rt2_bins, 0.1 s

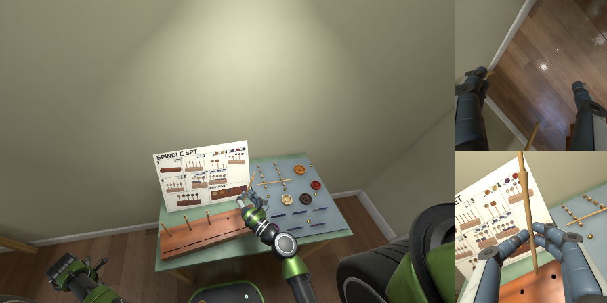R 448 -143 986, 94 -1 -33, -12 -94 -32, 3, tips 0 -10 145, 12 10 147, -12 10 146. L 322 558 681, 30 29 -91, -71 -57 -42, 126, tips 0 75 145, 12 -74 147, -12 -74 147. Base. Head -9 49. Camera 108 -11 1657, 65 -10 -75, -15 -99 0

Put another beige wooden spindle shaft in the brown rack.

0 124 135 128 122 120 136 255 128 128 128 128 128 128 128 128 128 128 128 128 128 128 128 0 128 128 128 128 128 128 128 128 128 128 128 128 128 128
